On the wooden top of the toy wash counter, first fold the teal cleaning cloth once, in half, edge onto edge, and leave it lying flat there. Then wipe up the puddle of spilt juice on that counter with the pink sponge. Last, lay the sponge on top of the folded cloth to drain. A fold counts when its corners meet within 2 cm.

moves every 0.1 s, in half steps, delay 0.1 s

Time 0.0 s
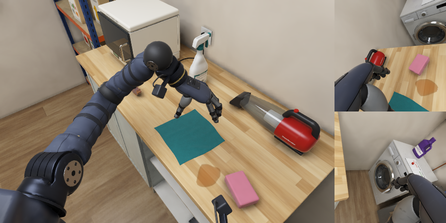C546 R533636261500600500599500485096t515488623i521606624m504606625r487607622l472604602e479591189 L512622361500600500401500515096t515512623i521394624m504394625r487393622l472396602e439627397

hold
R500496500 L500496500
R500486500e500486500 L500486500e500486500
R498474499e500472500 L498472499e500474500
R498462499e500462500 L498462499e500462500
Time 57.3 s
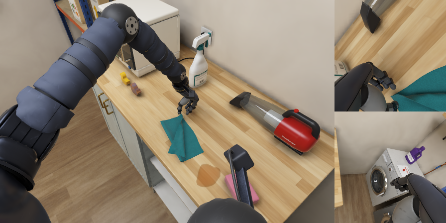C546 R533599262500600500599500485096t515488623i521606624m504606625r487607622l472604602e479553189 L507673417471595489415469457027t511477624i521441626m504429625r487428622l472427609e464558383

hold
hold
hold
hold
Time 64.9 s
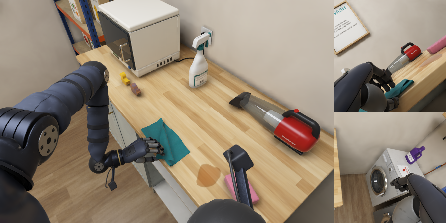C546 R533599261500600500599500485096t515488623i521606624m504606625r487607622l472604602e479553189 L479682366571566524438575478019t515470625i521436625m504436625r488437622l473434609e431605396

L499502502t500494500i500505500m500505500r500506500l500505500
L497504500t500494500i500505500m500505500r500506500l500505500
L497504498t500494500i500505500m500505500r500506500l500505500
L497504498t500494500i500505500m500505500r500506499l500505500
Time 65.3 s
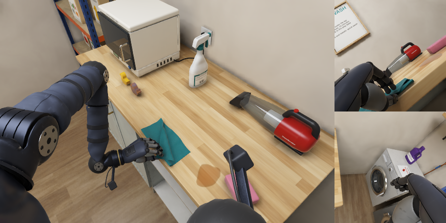C546 R533599261500600500599500485096t515488623i521606624m504606625r487607622l472604602e479553189 L478682366571566524438575478005t515463625i521442625m504443625r487445622l472440609e431605396

L496504499t500494500i500505500m500505500r500506499l500505500
Lt500493500i500506500m500505500r500505500l500505500
Li500506499m500505500r500503500l500505500
L500500500t500493499i500508498m500506500l500505500
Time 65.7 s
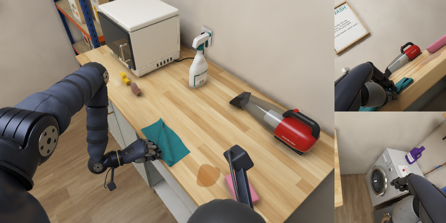C546 R533599261500600500599500485096t515488623i521606624m504606625r487607622l472604602e479553189 L478683366571566524438575478000t515459626i521446627m504448626r487452622l472447609e430606395

Lt501486496m500503498
Lt502473490i498514495m500506496
Lt504460482i497520491m501509494
Lt505459479i497522490m501512494
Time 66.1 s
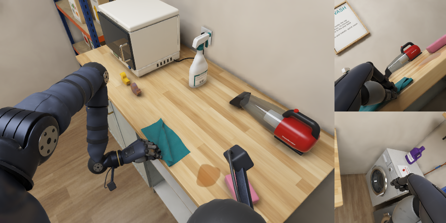C546 R533599261500600500599500485096t515488623i521606624m504606625r487607622l472604602e479553189 L478683366571566524438575478000t514457626i521447626m503448626r487453621l472451609e430606395

hold
hold
hold
hold
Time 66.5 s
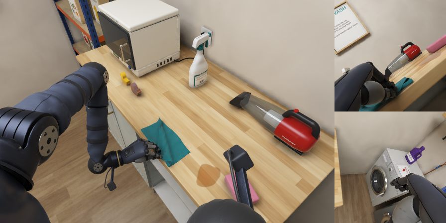C546 R533599261500600500599500485096t515488623i521606624m504606625r487607622l472604602e479553189 L478683366571566524438575478000t513455625i522447626m502448626r487453621l472451609e430606395

hold
hold
hold
hold
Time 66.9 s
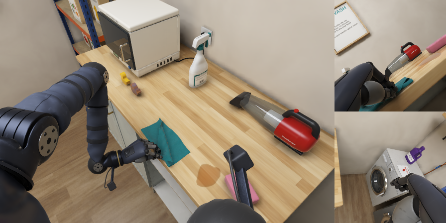C546 R533599261500600500599500485096t515488623i521606624m504606625r487607622l472604602e479553189 L478683366571566524438575478000t513455625i522447626m502448626r487453621l472451609e430606395

hold
hold
hold
hold
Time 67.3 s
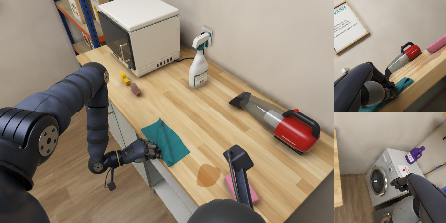C546 R533599261500600500599500485096t515488623i521606624m504606625r487607622l472604602e479553189 L478683366571566524438575478000t513454625i522447626m502448626r487453621l472451609e430606395

L505488504499500509500
L512478507496500519500
L517474507491500526500
L520476510489500532500
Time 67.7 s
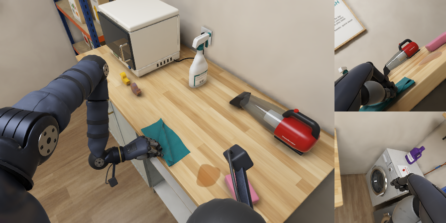C546 R533599262500600500599500485096t515488623i521606624m504606625r487607622l472604602e479553189 L479680367565573522431568477000t513454625i522447626m502448626r487453621l472451609e432600397

L525476510490500535500
L530478510490500535500
L533482509488500533500
L535484510488500533500
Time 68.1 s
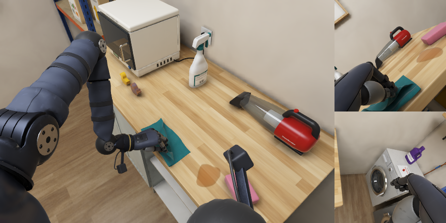C546 R533599261500600500599500485096t515488623i521606624m504606625r487607622l472604602e479553189 L485676369544589515416546472000t513454625i522447626m502448626r487453621l472451609e434581398

L537486510488500533500m503512493
L537490510490500535500
L537494510490500535500m503510494
L540498509488500533500
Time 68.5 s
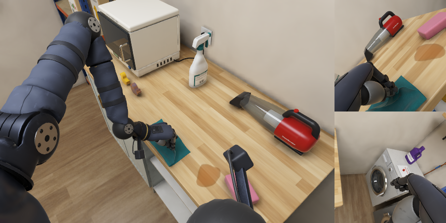C546 R533599261500600500599500485096t515488623i521606624m504606625r487607622l472604602e479553189 L492674371519598507407520469000t513451624i523447626m502450626r487453621l472451609e434567397

L539502508487500535500
L537504507489498536500
L535506506490498535500t506467482
L532510506488500533500
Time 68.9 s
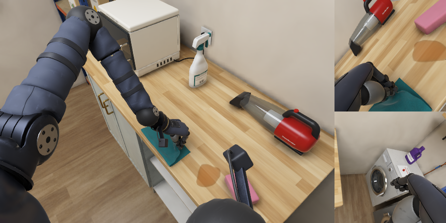C546 R532599262500600500599500485096t515488623i521606624m504606625r487607622l472604602e479553189 L499675372496600499405496468000t514450624i523447627m503449626r487453621l472451609e437563395

L529514504488500533500
L525516503488500533500
L522516501488500533500
L518516499490500530500e566502471
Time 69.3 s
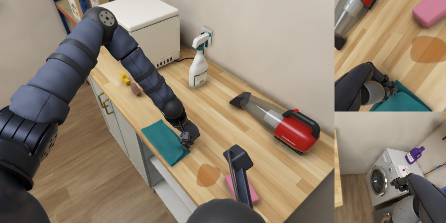C546 R533599262500600500599500485096t515488623i521606624m504606625r487607622l472604602e479553189 L504678373470595491410469469000t514450624i523447627m503449626r487453621l472451609e449563392

L510510497491500519500e541504481
L502502497e511502495
L498498499500500500500e499502502
hold
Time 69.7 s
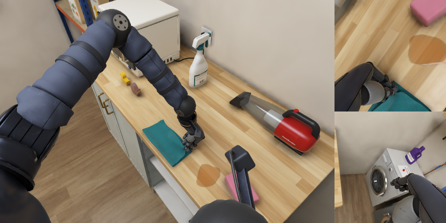C546 R533599261500600500599500485096t515488623i521606624m504606625r487607622l472604602e479553189 L507680372457589485416454472000t514450623i523447627m504448626r487453621l472451609e458563388

hold
hold
hold
L500500500
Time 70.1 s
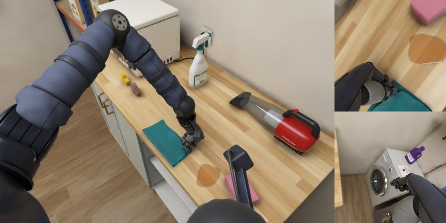C546 R533599261500600500599500485096t515488623i521606624m504606625r487607622l472604602e479553189 L506680373457589486416455472000t514450623i523447627m504448626r487453621l472451609e457563388

hold
hold
hold
hold
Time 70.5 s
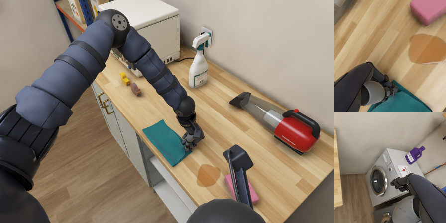C546 R532599262500600500599500485096t515488623i521606624m504606625r487607622l472604602e479553189 L506680373457589486416455472000t514450623i523447627m504448626r487453621l472451609e457563388

hold
hold
hold
hold
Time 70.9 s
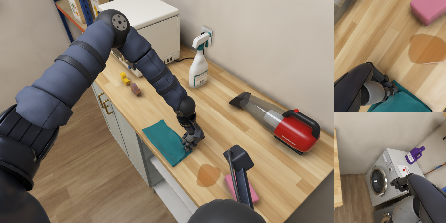C546 R533599261500600500599500485096t515488623i521606624m504606625r487607622l472604602e479553189 L506680373457589486416455472000t514450623i523447627m504448626r487453621l472451609e457563388

hold
hold
hold
hold
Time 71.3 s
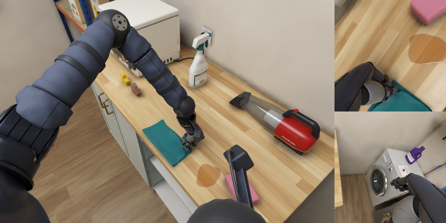C546 R533599261500600500599500485096t515488623i521606624m504606625r487607622l472604602e479553189 L506680373457589486416455472000t514450623i523447627m504448626r487453621l472451609e457563388

hold
hold
hold
hold
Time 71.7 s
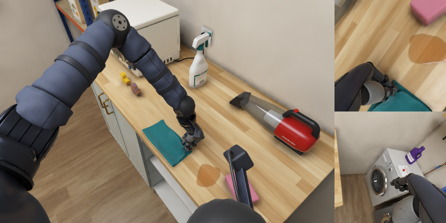C546 R533599261500600500599500485096t515488623i521606624m504606625r487607622l472604602e479553189 L506680373457589486416455472000t514450623i523447627m504448626r487453621l472451609e457563388

hold
hold
hold
hold
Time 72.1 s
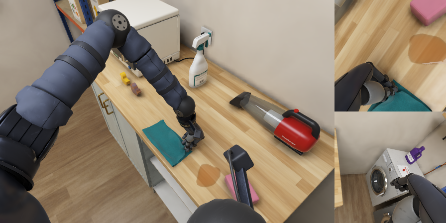C546 R533599261500600500599500485096t515488623i521606624m504606625r487607622l472604602e479553189 L506680373457589486416455472000t514450623i523447627m504448626r487453621l472451609e457563388

hold
hold
hold
hold
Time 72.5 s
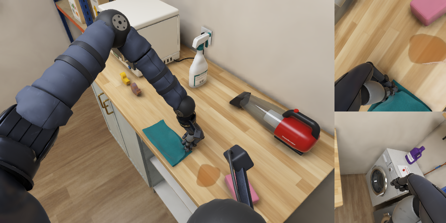C546 R533599261500600500599500485096t515488623i521606624m504606625r487607622l472604602e479553189 L506680373457589486416455472000t514450623i523447627m504448626r487453621l472451609e457563388

hold
hold
hold
hold
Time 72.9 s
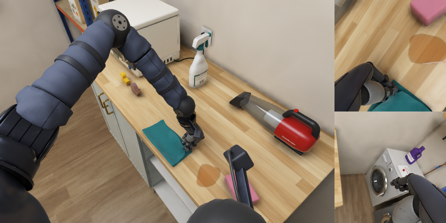C546 R533599261500600500599500485096t515488623i521606624m504606625r487607622l472604602e479553189 L506680373457589486416455472000t514450623i523447627m504448626r487453621l472451609e457563388

hold
hold
hold
hold
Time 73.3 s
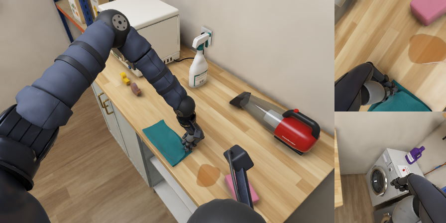C546 R533599261500600500599500485096t515488623i521606624m504606625r487607622l472604602e479553189 L506680373457589486416455472000t514450623i523447627m504448626r487453621l472451609e457563388

hold
hold
hold
hold
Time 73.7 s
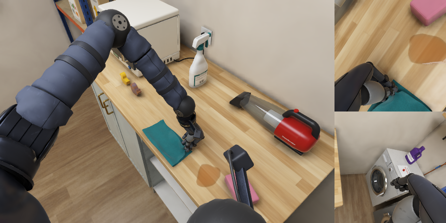C546 R533599261500600500599500485096t515488623i521606624m504606625r487607622l472604602e479553189 L506680373457589486416455472000t514450623i523447627m504448626r487453621l472451609e457563388

hold
hold
hold
hold
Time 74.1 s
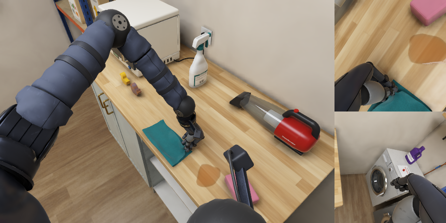C546 R533599261500600500599500485096t515488623i521606624m504606625r487607622l472604602e479553189 L506680373457589486416455472000t514450623i523447627m504448626r487453621l472451609e457563388

hold
hold
hold
hold
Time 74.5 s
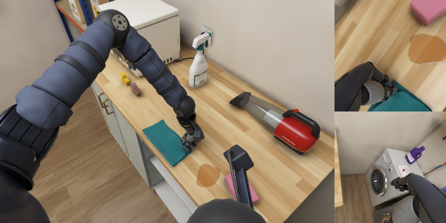C546 R533599261500600500599500485096t515488623i521606624m504606625r487607622l472604602e479553189 L506680373457589486416455472000t514450623i523447627m504448626r487453621l472451609e457563388

hold
hold
hold
hold
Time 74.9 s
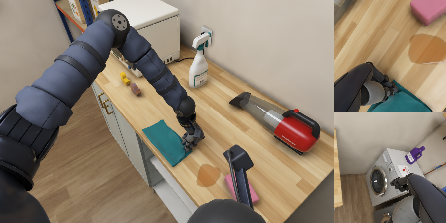C546 R533599261500600500599500485096t515488623i521606624m504606625r487607622l472604602e479553189 L506680373457589486416455472000t514450623i523447627m504448626r487453621l472451609e457563388

hold
hold
hold
hold
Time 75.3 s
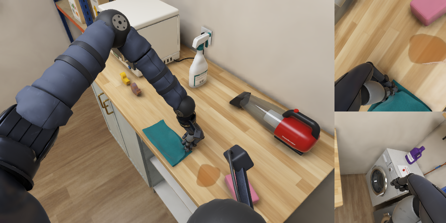C546 R533599261500600500599500485096t515488623i521606624m504606625r487607622l472604602e479553189 L506680373457589486416455472000t514450623i523447627m504448626r487453621l472451609e457563388

hold
hold
hold
Lt504482491i498504498m501495499r501493500l499494500
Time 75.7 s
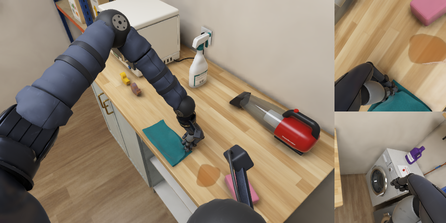C546 R533599261500600500599500485096t515488623i521606624m504606625r487607622l472604602e479553189 L506680373457589486416455472000t514450623i523447627m504448626r487453621l472451609e457563388

Lt501505500i498493501m501493500
Li498493501m501493500r501493500l500494500
Lt501506499i499493500m500493499r500493500l500493500
Lt500511500i499494500m500493499r500493499l500492500
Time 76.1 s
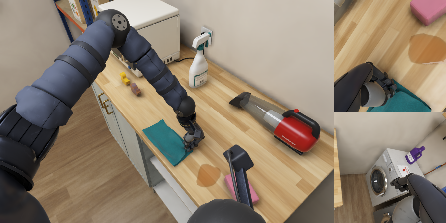C546 R533599261500600500599500485096t515488623i521606624m504606625r487607622l472604602e479553189 L506680373457589486416455472000t513450622i522441627m504441626r488447621l471445609e457563388

Lt498513501i500497500m500493499r500493499l500491500
Lt497518502i500502499m500491500r500492500l500490500
Lt497518501r499490501l501489500
Lr499490501l501491500
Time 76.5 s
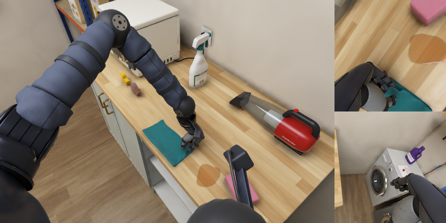C546 R533599261500600500599500485096t515488623i521606624m504606625r487607622l472604602e479553189 L506680373457589486416455472018t512467624i521438627m504431625r488437621l471433609e457563388

Lt499507500i500502499
hold
hold
hold
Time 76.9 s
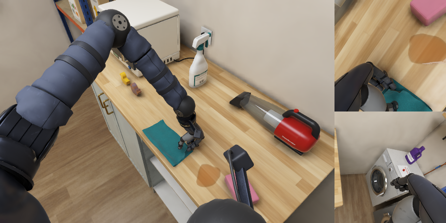C546 R533599261500600500599500485096t515488623i521606624m504606625r487607622l472604602e479553189 L506680373457589486416455472027t511477624i521440626m504429625r487429622l472426609e457563388

L506502499505500486500
L511504498508500471500
L516504495510500465500
L521506495511500464500
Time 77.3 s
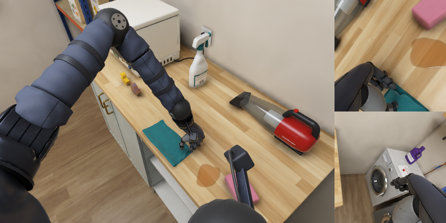C546 R533599261500600500599500485096t515488623i521606624m504606625r487607622l472604602e479553189 L508681373469595490410468470027t510477624i521440626m504429625r487428622l472426609e457563389

L526504499511500464500
L528502498511500464500
L535500496510500473500e429604520
L538498495506500485500e434618509
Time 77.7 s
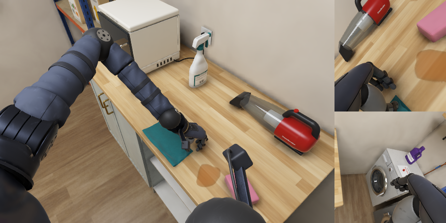C546 R532599262500600500599500485096t515488623i521606624m504606625r487607622l472604602e479553189 L514681373493600497406492468027t510477624i521440626m504429625r487428622l472426609e442579397

L540494497503500492500e462594497
L541486498e491562491
L544472495e507542490
L544460490
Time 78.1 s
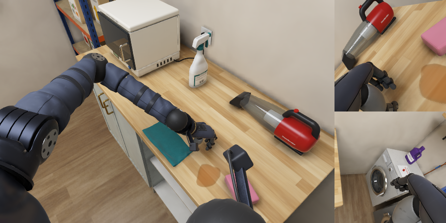C546 R532599262500600500599500485096t515488623i521606624m504606625r487607622l472604602e479553189 L524679372500600500405500468027t510477624i521440626m504429625r487428622l472426609e433599397

L528470493
L510488497
hold
hold
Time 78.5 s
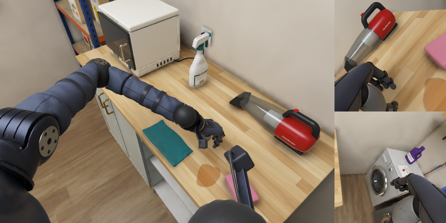C546 R533599261500600500599500485096t515488623i521606624m504606625r487607622l472604602e479553189 L530674371500600500405500468027t510477624i521440626m504429625r487428622l472426609e435603395

hold
hold
L510488480t505505501i500484500m500496500r500496500l500496500
L519476460t505513501i500478500m500488500r500487500l500487500
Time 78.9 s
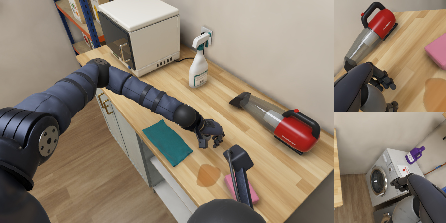C546 R533599262500600500599500485096t515488623i521606624m504606625r487607622l472604602e479553189 L530674370500600500405500468028t510477624i521440626m504428625r487428622l472426609e435603395

L527472446500502500500t504521501i500471500m500480500r500481500l501484499
L531474441t501524500i500474500m500477500r500481501l501482497
L533478438i500482500r500484500
L532482436500502500500i500490499l500493498
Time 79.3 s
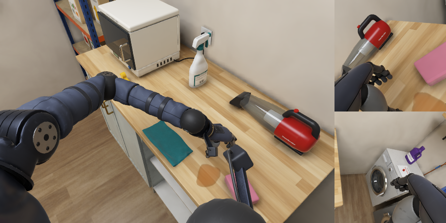C546 R533599262500600500599500485096t515488623i521606624m504606625r487607622l472604602e479553189 L535668360500600500405500469071t515496625i521411626m504410626r487410622l473410608e440613391

L532488436r500495499l499496498
L532494436500502500500m500499500
L533496435
L534500436500502500500
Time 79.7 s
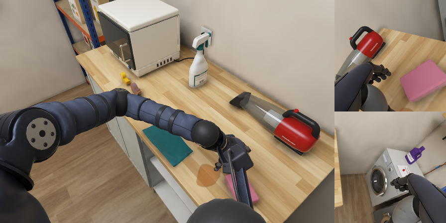C546 R533599261500600500599500485096t515488623i521606624m504606625r487607622l472604602e479553189 L542666346500600500405500470089t515506625i522401625m504402625r487401622l473404606e450624382

L532506439
L528512444498502499500
L518518461
L510522480
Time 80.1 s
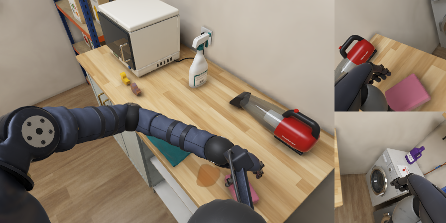C546 R533599261500600500599500485096t515488623i521606624m504606625r487607622l472604602e479553189 L549667333500600500404500471089t515506625i522401625m504401625r487401621l473404606e460631371

L502514494500500500500
L498504499
hold
L500500500
